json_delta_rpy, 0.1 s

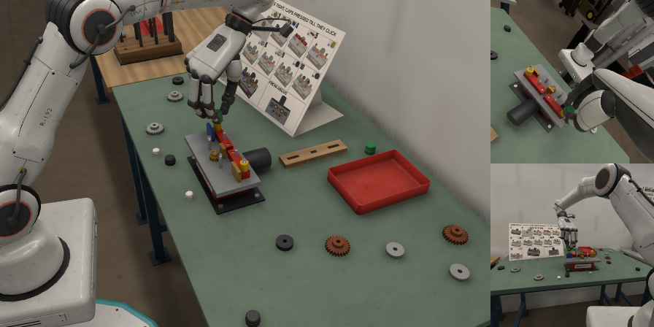R 502 257 143, -2 2 -100, -87 -49 1, 15, tips 21 47 176, 34 82 177, 9 84 177, -14 61 79, -31 59 72. Base. Camera 358 -676 755, 17 75 -64, 98 -22 0

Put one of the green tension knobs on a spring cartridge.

{"arm": {"position": {"x": -0.5, "y": -1.0, "z": 0.1}, "rotation": {"roll": 0.0, "pitch": 0.3, "yaw": -4.0}, "grip": 0.00}}
